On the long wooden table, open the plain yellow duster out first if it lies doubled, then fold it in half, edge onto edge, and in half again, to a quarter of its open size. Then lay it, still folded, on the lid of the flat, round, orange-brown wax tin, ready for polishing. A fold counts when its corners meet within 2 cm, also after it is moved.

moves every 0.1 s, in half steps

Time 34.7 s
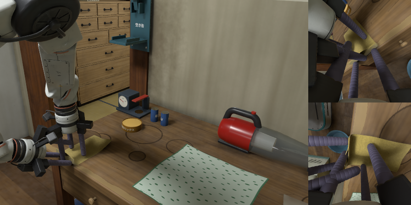C524 R436632428503600505460497592059e454505352 L433627424551551569554543428059e332584449

R496466495 L501462502
R493458495 L498454501
R491454492 L496450498
R489450489 L493446495
R488448484e498480478 L494444492
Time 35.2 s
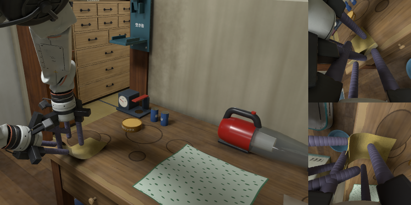C524 R435620426503600505460497592059e453499347 L432615422551551569554543428059e335576451

R488448484e497480477 L493444491
R489454486e496484482 L494450492
R489464489e497488487 L493460495
R492480493 L497476500
hold
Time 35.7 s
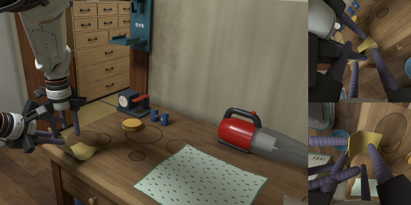C524 R434611424503600505460497592059e452493341 L431606420551551569554543428059e337569453

R495500497
L500496503
hold
hold
R501504507 L505500513
R509510521 L514504527
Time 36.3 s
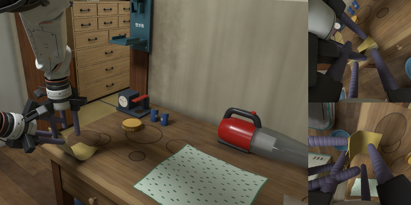C524 R434611425503600505460497592059e452494342 L431606421551551569554543428059e337569453

R515514532497498500500 L520510538502498499500e483532501
R518514536 L523512543
R518516536500498500500 L523512543
R518516536 L523512543502498499500
R516522533500498500500 L520518538
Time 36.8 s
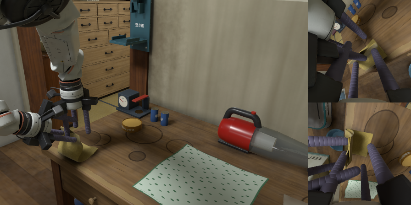C524 R440615435503600504459497591059e452500349 L437611431550551570555543429059e334575453

R514530527 L519528534
R513538523 L518534529
R510540520e505540526 L514536524
R507538515e506540523 L512536521
R507536512 L509534518
